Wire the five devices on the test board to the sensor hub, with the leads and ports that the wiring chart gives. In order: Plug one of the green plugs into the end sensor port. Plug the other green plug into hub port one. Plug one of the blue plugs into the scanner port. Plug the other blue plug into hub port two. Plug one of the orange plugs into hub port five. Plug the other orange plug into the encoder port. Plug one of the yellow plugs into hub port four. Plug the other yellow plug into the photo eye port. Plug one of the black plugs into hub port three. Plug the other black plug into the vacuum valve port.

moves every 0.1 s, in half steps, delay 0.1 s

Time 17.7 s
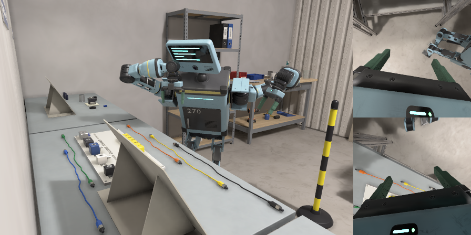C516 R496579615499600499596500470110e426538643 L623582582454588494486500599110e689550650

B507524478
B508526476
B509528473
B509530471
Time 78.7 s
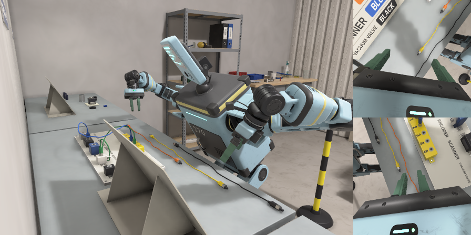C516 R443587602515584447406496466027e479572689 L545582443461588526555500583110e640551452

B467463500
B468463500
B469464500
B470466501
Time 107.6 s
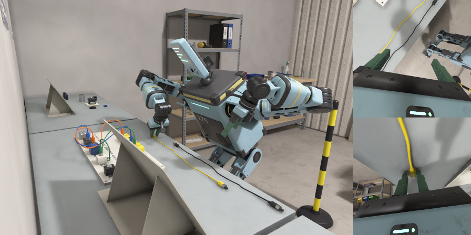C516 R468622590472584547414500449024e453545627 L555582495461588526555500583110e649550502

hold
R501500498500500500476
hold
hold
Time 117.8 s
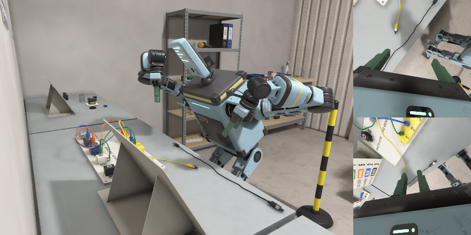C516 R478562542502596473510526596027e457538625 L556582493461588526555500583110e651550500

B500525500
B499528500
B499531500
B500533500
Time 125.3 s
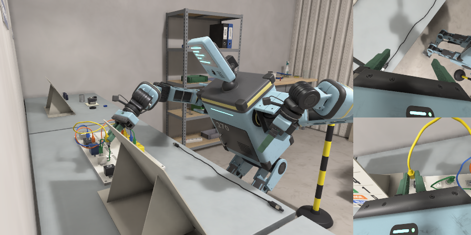C516 R432590474443559443431504573016e477559581 L579582457461588526555500583110e673550464

R498554499499492510500e490524509
R502530501e496510505
Re499500502
hold
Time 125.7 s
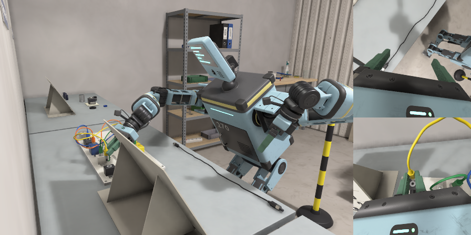C516 R432600474442555440428500569016e476563583 L579582457461588526555500583110e673550464

R500498500
hold
hold
hold
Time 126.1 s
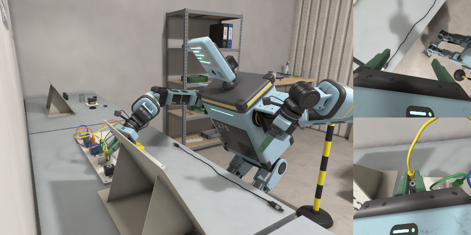C516 R432599474442555440428500569016e476562583 L579582457461588526555500583110e673550464

R508508496
R513516494
R510518495
R505514498501500498500
R503510499
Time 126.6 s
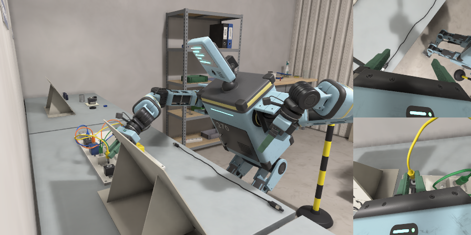C516 R434602473442555440428500569016e476564582 L579582457461588526555500583110e673550464

hold
hold
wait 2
R499504502
R499508502
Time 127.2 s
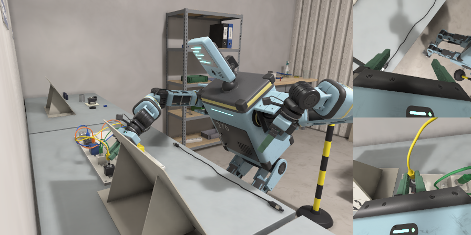C516 R434603473443556440428500569016e476564582 L579582457461588526555500583110e673550464

R500510500
R500510500
R500512500
R499514502
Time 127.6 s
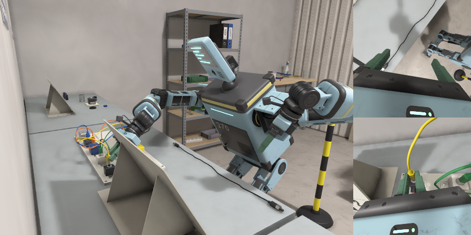C516 R434605473443555440428500569016e476565582 L579582457461588526555500583110e673550464

R499516502
R500520500
R498520499
R497524501
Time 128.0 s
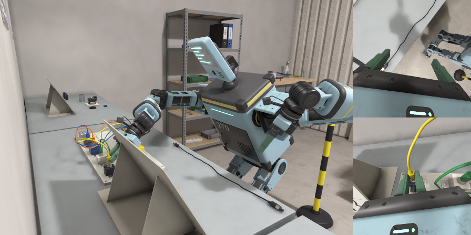C516 R434606473442554439428500569016e476566582 L579582457461588526555500583110e673550464

R497528501
R497530501
R497524501
hold
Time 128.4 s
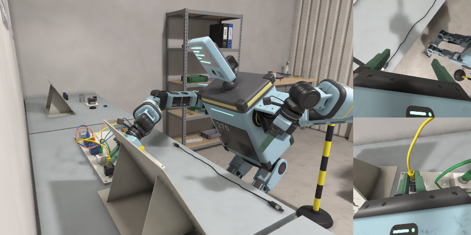C516 R434607473442554439427500569016e476567582 L579582457461588526555500583110e673550464

hold
R497516501
R497510501
R498504499
R498498499
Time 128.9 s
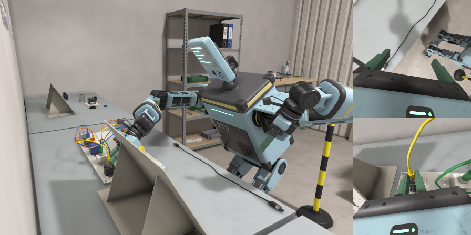C516 R434607473442555439428500569016e476567582 L579582457461588526555500583110e673550464

R497496501
hold
hold
R499496502499500502510
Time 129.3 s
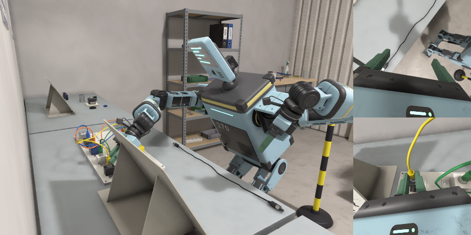C516 R434607473443556440428500569016e476567581 L579582457461588526555500583110e673550464

R499496502499500502508
hold
hold
R510492508
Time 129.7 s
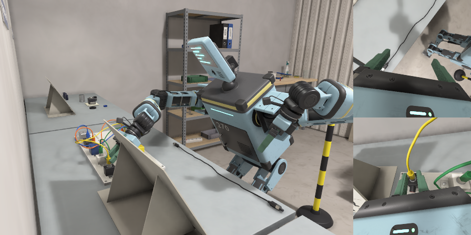C516 R434607473442555440428500569024e476566582 L579582457461588526555500583110e673550464

R528474529
R546452550e478454552
R562438566e480440565
R568430572504498499500
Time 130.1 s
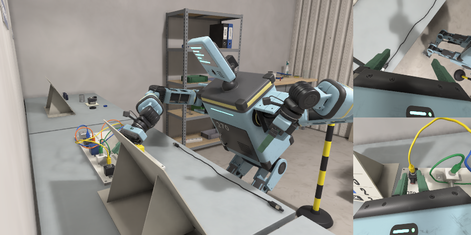C516 R443597483442555439428500569024e472558592 L579582457461588526555500583110e673550464

R570426573509496499500
R562414566516490497503
R553410561529482495500
R547412554537476496503
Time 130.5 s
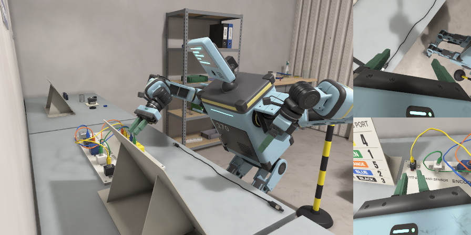C516 R457580498447563443423493563027e472544605 L579582457461588526555500583110e673551464

R546422550542474495500e523434519
R548440557544472494500e523444514
R556460566546472495500e518460517
R560480578546472495500e507482515
